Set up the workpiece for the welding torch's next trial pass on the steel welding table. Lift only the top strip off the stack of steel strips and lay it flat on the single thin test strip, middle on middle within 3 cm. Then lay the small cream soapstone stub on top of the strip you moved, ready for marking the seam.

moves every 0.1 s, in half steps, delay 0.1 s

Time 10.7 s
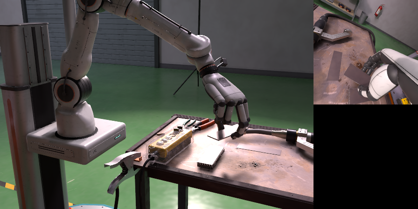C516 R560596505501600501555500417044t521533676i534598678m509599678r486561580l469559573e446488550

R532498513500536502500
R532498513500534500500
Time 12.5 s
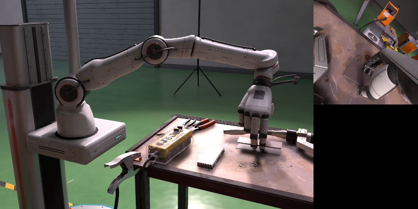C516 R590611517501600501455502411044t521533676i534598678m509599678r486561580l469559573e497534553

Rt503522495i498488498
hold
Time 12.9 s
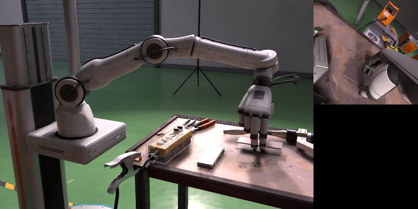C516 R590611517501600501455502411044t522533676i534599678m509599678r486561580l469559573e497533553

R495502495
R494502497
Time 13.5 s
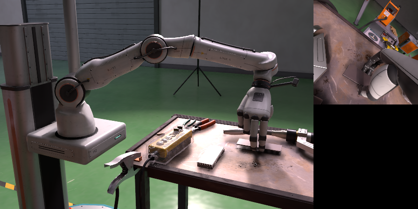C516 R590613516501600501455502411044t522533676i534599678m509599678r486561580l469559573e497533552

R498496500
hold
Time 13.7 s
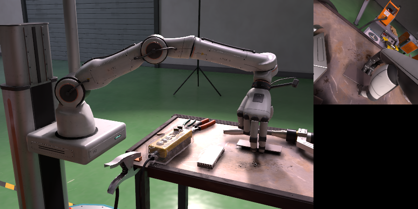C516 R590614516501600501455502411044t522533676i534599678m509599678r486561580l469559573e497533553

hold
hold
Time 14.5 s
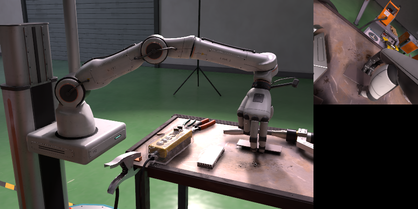C516 R590614516501600501455502411045t522533676i534599678m509599678r486561580l469559573e497533553

R498494500t500499500i500502500m500502500
R498482500t500499500i500503500m500503500
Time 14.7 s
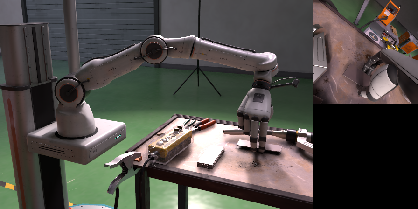C516 R590614516501600502455502411048t522531677i534599678m510600678r486561580l469559573e497533552

R498468500t500494500i500508500m500507500r500497504l500499502
R496450499t500493500i500508500m500507500r500495505l501497508
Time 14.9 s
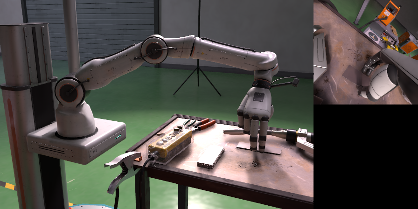C516 R590612516501600502455502411049t522531677i534601678m509601678r486561580l469559573e497533552

R496442499t499495500r500498508l500499506
R498458500r500499505l500499503
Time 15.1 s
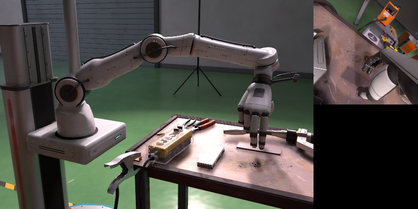C516 R590607516501600502455502411059t522526677i534607679m510606678r486558583l469557576e496532552

Rr500499504l500500502
Rr500500503l501500502
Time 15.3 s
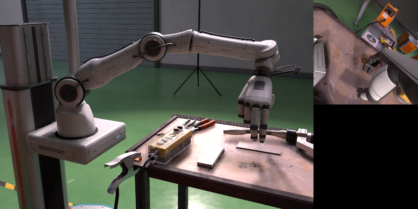C516 R590602516501600502455503411063t521524677i534609679m509608678r486557588l469557579e496531552

Rr500500503l501500502
R496498499r500500503l501500502
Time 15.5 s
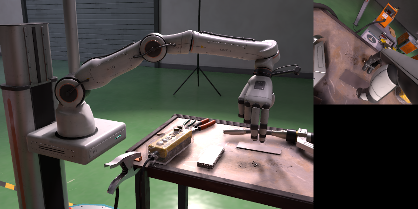C516 R590602516501600502455502411063t521524677i534609679m509608678r486556589l469557580e496531552

Rr500500503l500500502
Rt500499500i499502500l500500502
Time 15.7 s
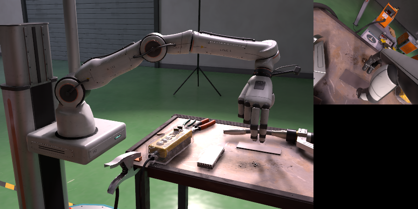C516 R590602516501600502455502411063t521524677i534609679m509608678r486556592l469557582e496531552

Rt500491502i497512502m498486493
Rt500479502i494521502m498467472
Rt500467499i493531498m499458446l501499501
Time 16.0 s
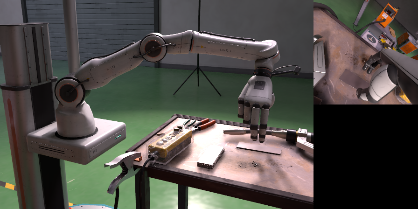C516 R590602516501600502455502411066t521521677i533613679m509604676r486557593l469557583e496531552

Rt501475498i492526496m501472442
Rt500482497i493515497m501489466
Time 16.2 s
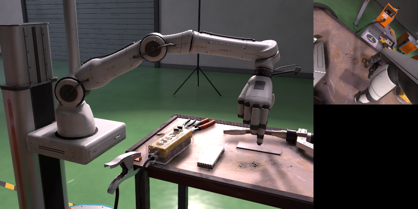C516 R590602516501600502455502411079t521502678i528632680m507572646r486557593l469556584e496531552

Ri496505498m501497487
Rm500500493
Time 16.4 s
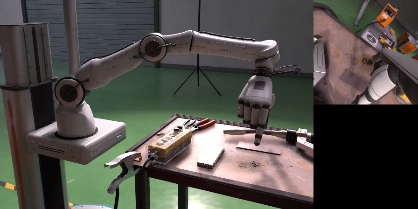C516 R590602516501600502455502411095t521488676i523647677m508562612r486557593l470556584e496531552

hold
Ri500501500
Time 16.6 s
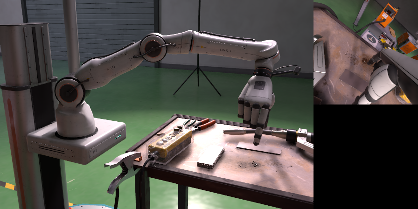C516 R590602516501600502455502411098t521485675i521648676m508561609r486557593l470556584e496531552

R489490502500498500500t500510501i500488502
R477474506500496500500t500516501i500482502
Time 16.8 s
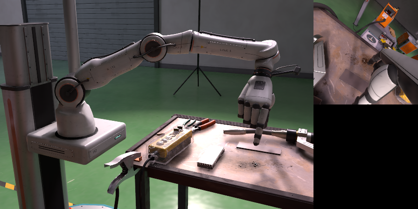C516 R590602516501600502455502411100t521484675i521649676m508562605r486557593l470556584e496531552

R459464516500494500500t500515501i500485501
R439470525500494500500t500512500i500489500
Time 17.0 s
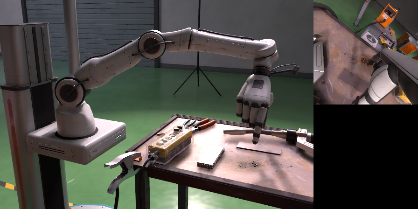C516 R588600517501600502457502410083t521494676i521636678m508562605r486557593l470556584e494527553

R424480531500492500500t500513500i500488500
R412486535498490500500t500514500i500489500
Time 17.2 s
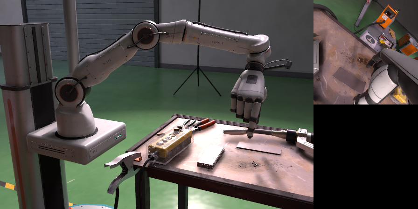C516 R582597519501600502459503409072t521502677i521629678m508562605r486557593l470556584e488518554

R405492540498488502500t500512500i500489500
R402498541500488502500t500510498i500488491
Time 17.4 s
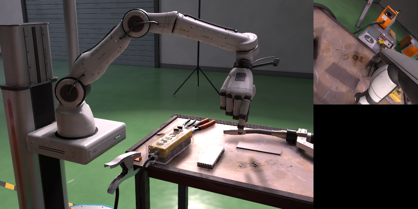C516 R573596523502600502463503407058t521512677i522620678m508562605r486557593l470556584e478507556

R400498541500488502500t500509492i500488486
R400496541499486504500t501510485i502489480
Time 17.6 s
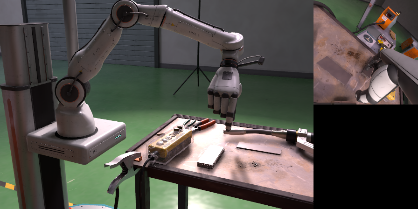C516 R562596528502600502468502405047t521519676i522612676m508562605r486557593l470556584e469499558

R400498543499486504500i502490487
R402498541499486504500t500503492i502490494
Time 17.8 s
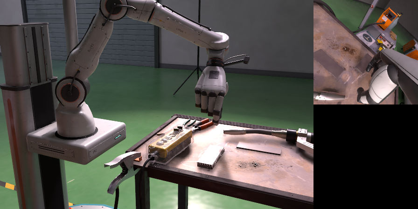C516 R551596532502600501473502404035t522526668i522603663m508562605r486557593l470556584e458493559

R402498541499486504500t501506492i501491499
R403498539500486502500t502512493i501495500
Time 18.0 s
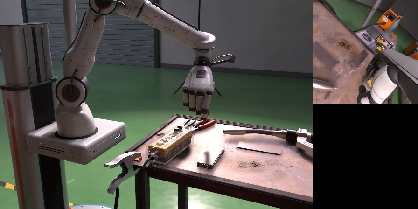C516 R541596537502600501478501402029t522529661i524597657m508562605r486557593l470556584e449488560

R401498539500488502500i501495500
R403498539499490504500t501507499i500496500
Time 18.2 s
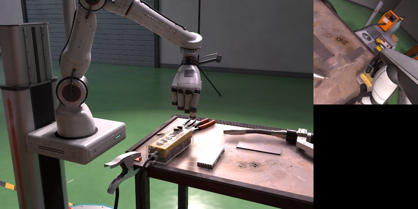C516 R530596542502600501484501401021t523535656i524592657m508562605r486557593l470556584e438485560

R402502541499490504500i500496500
R407516540502492502500
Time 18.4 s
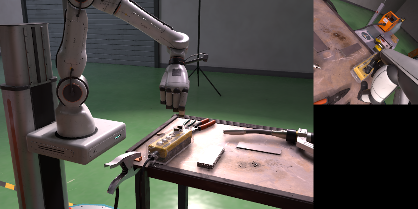C516 R519596546502600500488500401014t524540655i525590657m508562605r486557593l470556584e429483559

R413530537502494502500t500502500
R439540525t500503500
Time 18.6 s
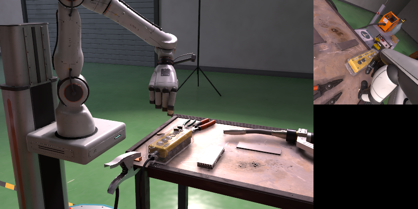C516 R509598550502600500492500400012t524542655i525589657m508562605r486557593l470556584e420483558

R468540513501500504500t500500499i500498499
R487526506t500502498i500496498m500500498r500501498l500500499
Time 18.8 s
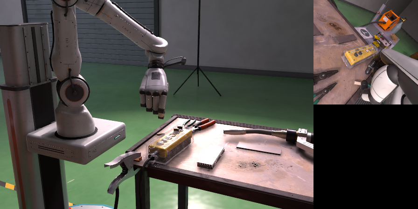C516 R502602553502600500493500400011t524543655i525589657m508562605r486557593l470556584e416483556

Rt500500499i500499499m500500501r500501500l500500501
Rt500503500i500498499m500500499r500500499l500500499
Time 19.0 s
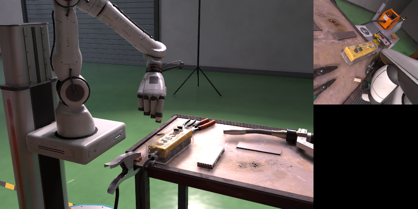C516 R500605554501600500493500400010t524544654i525587656m509562604r486557593l470556584e418483557

R500498498t500501501i500501501m500500502r500500501l500500501
hold
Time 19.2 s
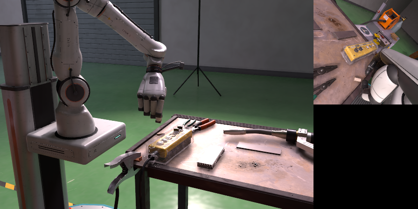C516 R500605554500600500493500400008t524544654i525587656m509561604r486557593l470556584e418483557

hold
R503508496
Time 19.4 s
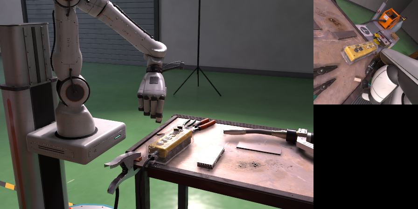C516 R500605554500600500493500400008t524545654i525588657m509561605r486557593l470556585e418483557

R505520495
R507534493
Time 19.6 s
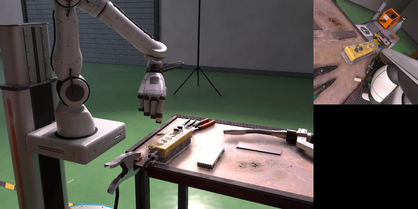C516 R501606554500600500493500400008t524545654i525588657m509561605r486557593l470556585e419483557

R509542493
R505542495
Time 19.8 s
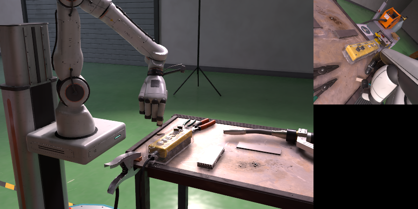C516 R501610554500600500493500400008t524545654i525588657m509561605r486557593l470556585e422483559

R500536498
R500528500
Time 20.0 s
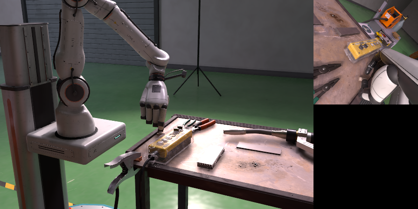C516 R502615553500600500493500400008t524545654i525588657m509561605r486557593l470556585e426483560

R500518500
R498508498
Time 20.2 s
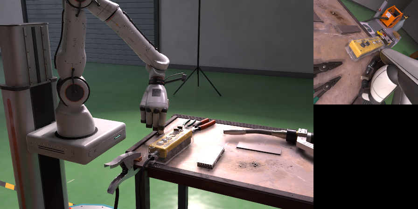C516 R502618553500600500493500400008t524545654i525588657m509561605r486557593l470556585e429484561

R498502498
R498500498500502500500
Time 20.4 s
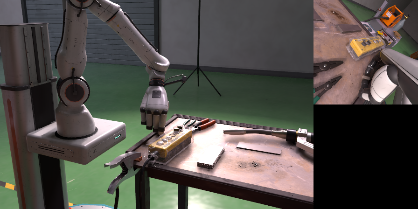C516 R502619553500600500493500400008t524545654i525588657m509561605r486557593l470556585e430484561

hold
hold
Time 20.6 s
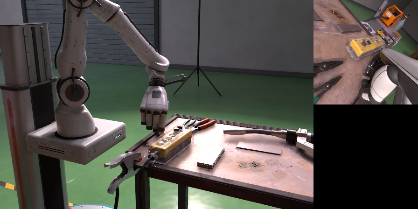C516 R502619553500600500492500400008t524545654i525588657m509561605r486557593l470556585e430484561

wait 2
Rt500505500i500494499
hold
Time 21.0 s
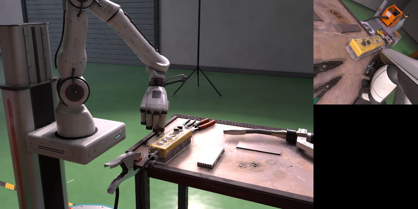C516 R502619553500600500492500400008t524545654i525588657m509561605r486557593l470556585e430484561

Ri501495500
Rt500503500i501495500
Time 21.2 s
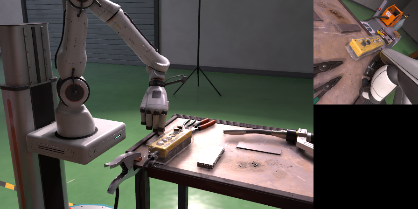C516 R502619553500600500492500400001t524550654i525584656m509561605r486557593l470556585e430484561

Ri501495500
Rt500503500i500495500
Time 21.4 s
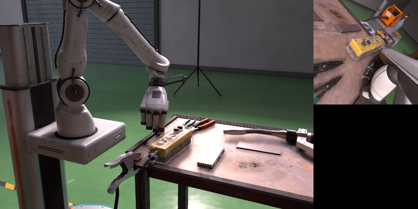C516 R502619553500600500492500400000t524551655i526581657m509561605r486557593l470556585e430484561

Rt500499500i500499500
Rt500502499i500498498m500501498r500500499l501500499
